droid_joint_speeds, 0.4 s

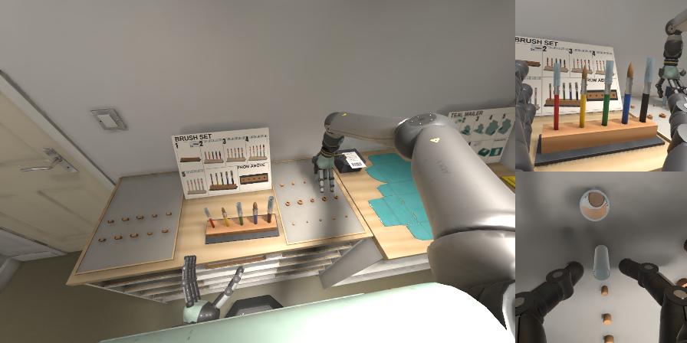R joints 90 33 -125 54 -61 20 -64, 640 -389 54, 0 0 -100, -100 -1 0, 33, tips 0 -26 145, 23 102 129, 0 25 147, -23 100 132. L joints -61 -8 2 118 -40 45 67, 268 93 164, 90 -32 31, -33 -94 0, 126, tips 0 76 145, 23 -74 147, 0 -74 147, -23 -74 147. Torso joints 841. Base. Head -8 48. Camera 131 -12 706, 66 -9 -75, -14 -99 0

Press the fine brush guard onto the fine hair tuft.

[0.00, 0.00, 0.00, 0.00, 0.00, 0.00, 0.00, 0.83, 0.000, 0.015, 0.000, 0.000, 0.000, 0.000, 0.000, -0.019, 0.000, 0.000, 0.000, 0.000, 0.00, 0.00, 0.00, 0.00, 0.00, 0.00, 0.00, 0.00, 0.000, 0.000, 0.000, 0.000, 0.000, 0.000, 0.000, 0.000, 0.000, 0.000, 0.000, 0.000, 0.000, 0.000, 0.000, 0.000, 0.00, 0.00]
